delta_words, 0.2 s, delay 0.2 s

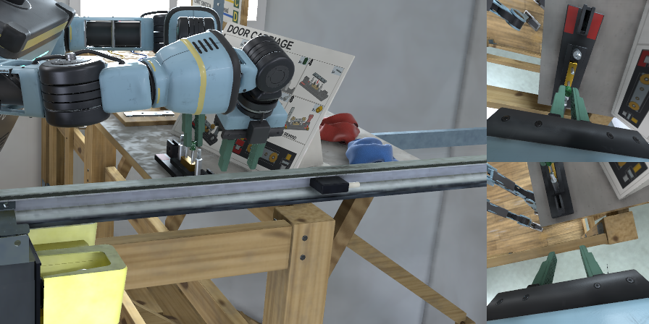R 26 447 1358, -15 93 34, 91 0 41, 45. L -63 472 1550, 4 99 -9, 91 0 41, 12. Base. Camera 555, 2 31 95, 100 -8 0

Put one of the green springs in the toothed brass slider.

L right 1 down 11 near 1 tipaway 0 close 3 B500500500
